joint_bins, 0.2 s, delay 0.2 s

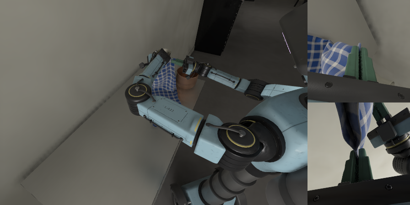R joints 56 1 -52 57 -31 23 -115, 625 144 299, 43 87 23, -86 47 -19, 3. L joints 85 41 -84 82 46 -71 -46, 665 304 242, 67 23 -71, 74 -14 66, 3. Torso joints 401. Camera -74 482 743, 65 -20 -73, -30 -96 -1

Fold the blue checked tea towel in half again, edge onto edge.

124 130 127 135 125 127 125 0 126 131 128 135 126 127 132 0 128
